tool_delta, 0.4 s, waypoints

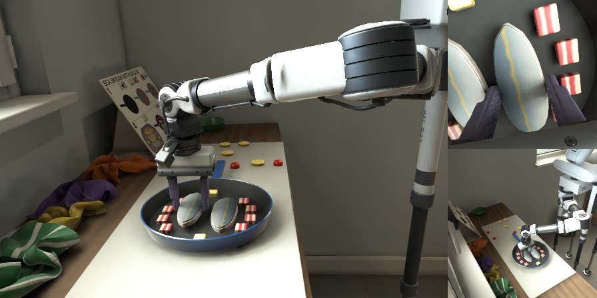R -90 346 687, 0 100 0, -99 0 11, 51. Base. Camera 391, -2 31 95, 100 6 0

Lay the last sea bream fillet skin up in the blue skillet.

R500500512500500498515 B500500500
